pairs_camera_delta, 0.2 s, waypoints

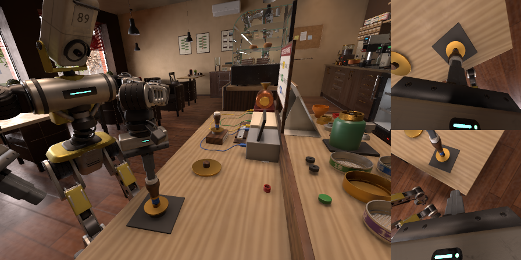R -316 132 348, 59 66 47, 36 31 -88, 0. L -121 118 473, 7 94 34, -90 21 -39, 0. Base. Camera 406, -6 -93 -36

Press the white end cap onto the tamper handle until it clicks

R: position x=+2 y=+3 z=-2 rotation rx=+0.2 ry=-0.1 rz=+0.2 | L: position x=+2 y=+24 z=+10 rotation rx=+0.7 ry=-0.4 rz=+0.4 | base forward=+0 left=+0 turn_left=+0.0
